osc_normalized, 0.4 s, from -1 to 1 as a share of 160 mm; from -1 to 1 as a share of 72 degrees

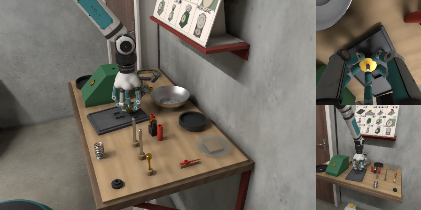R 623 -222 54, 0 0 -100, -100 0 0, 36, tips 0 -26 146, 23 -8 147, 16 21 147, -15 21 147, -25 -9 147. Base. Camera 205 -1087 604, 46 73 -50, 84 -54 -1

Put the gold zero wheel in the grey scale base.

[0.000, 0.001, 0.003, 0.000, -0.001, 0.384, 0.35, 0.000, -0.057, 0.004, 0.054, -0.021, -0.001, 0.026, 0.039, -0.001, -0.040, 0.049, 0.001, -0.066, -0.020, 0.001, 0.000, 0.000, 0.000]
